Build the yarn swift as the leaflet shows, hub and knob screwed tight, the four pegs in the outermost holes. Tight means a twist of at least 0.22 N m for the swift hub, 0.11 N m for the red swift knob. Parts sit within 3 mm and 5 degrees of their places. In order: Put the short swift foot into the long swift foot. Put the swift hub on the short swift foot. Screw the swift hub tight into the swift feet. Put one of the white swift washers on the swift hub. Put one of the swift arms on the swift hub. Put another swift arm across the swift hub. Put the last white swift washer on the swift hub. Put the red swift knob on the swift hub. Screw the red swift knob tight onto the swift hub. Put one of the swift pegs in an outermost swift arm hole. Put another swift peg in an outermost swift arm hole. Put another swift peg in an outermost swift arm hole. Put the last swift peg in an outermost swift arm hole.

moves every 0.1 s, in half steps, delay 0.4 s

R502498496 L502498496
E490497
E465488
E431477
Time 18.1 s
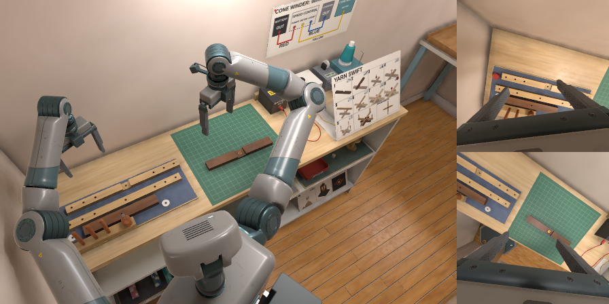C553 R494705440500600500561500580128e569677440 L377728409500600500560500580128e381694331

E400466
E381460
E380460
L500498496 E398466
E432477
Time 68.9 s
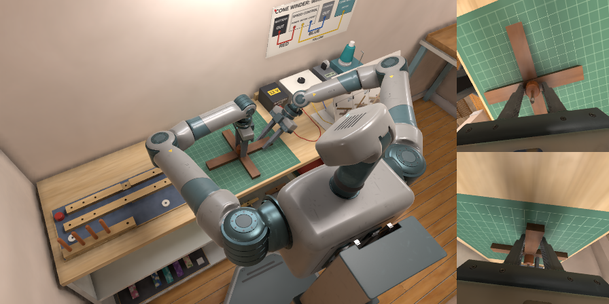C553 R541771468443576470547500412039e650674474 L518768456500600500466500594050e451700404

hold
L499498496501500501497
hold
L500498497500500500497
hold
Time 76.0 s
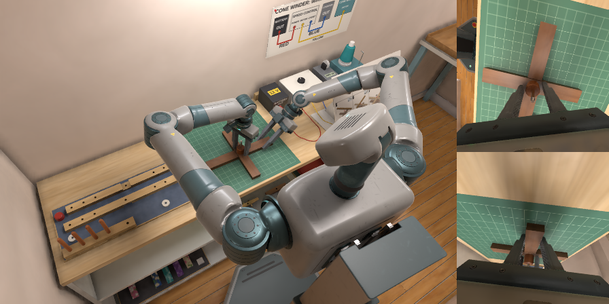C553 R541771468443576470547500412039e651674474 L518767456500600500423500564050e450681407

L499498499500370500500
L499498496500366500500e499508499
L499498496500366500500
L500500497500364500500
L500498497500364500500
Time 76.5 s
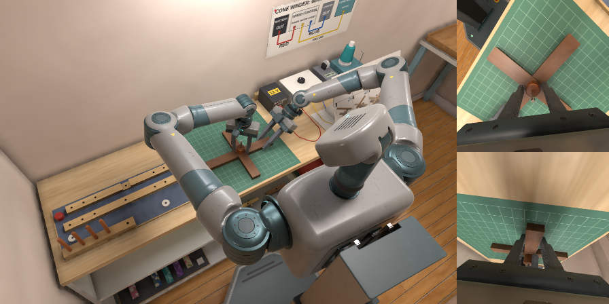C553 R541771468443576470547500412039e651674474 L518767456500600500401500514050e450681407

L500500497500364500500
L497498497500366500500
L497498497500366500500e503512500
L497498497500364500500
L500498497500364500500
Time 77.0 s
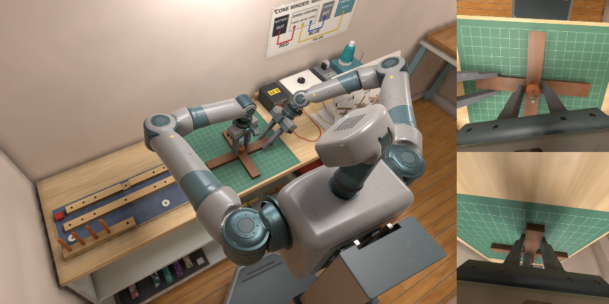C553 R541771468443576470547500412039e651674474 L518767456500600500431500427050e450683407

L500498497500364500500
L499498499500364500500e503512500
L497498497500364500500
L499498499500364500500
L500498497500366500500
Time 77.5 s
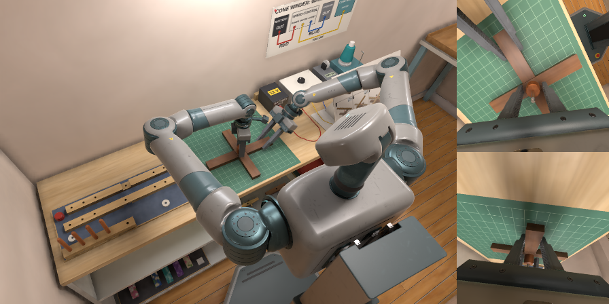C553 R541771468443576470547500412039e651674474 L518767456500600500520500402050e450686406

L500498497500366500500e501516499
L499498496500366500500
L500498497500364500500
L499498499500364500500
L497498497500364500500e504520499
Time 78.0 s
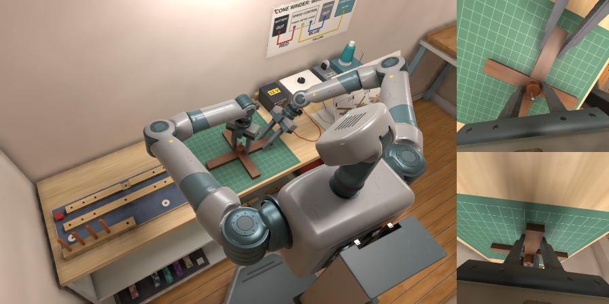C553 R541771468443576470547500412039e651674474 L518767456500600500592500460050e450689406

L499498499500364500500
L500498497501364499500
L500500497501364499500e501522496
L500498497501366499500
L497498497500366500500
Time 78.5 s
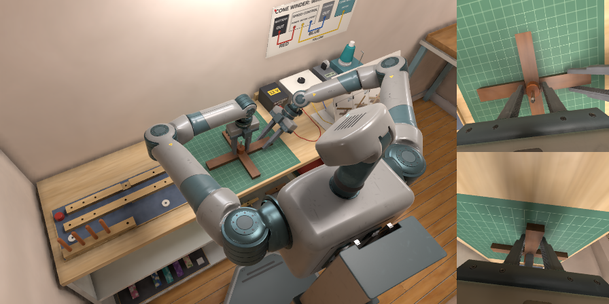C553 R541771468443576470547500412039e650674474 L518767456500600500585500552050e450693405

L499500496500376500500e503520497
L500500497500396500500
L499498499500428500500
L499498499500460500500
hold
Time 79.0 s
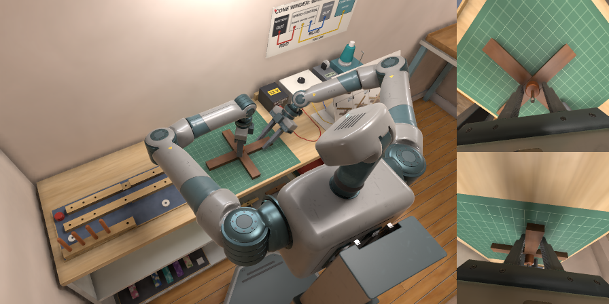C553 R541771468443576470547500412039e650674474 L518767456500600500506500600050e450697404

hold
L500498497
hold
L500498497500500500497
hold
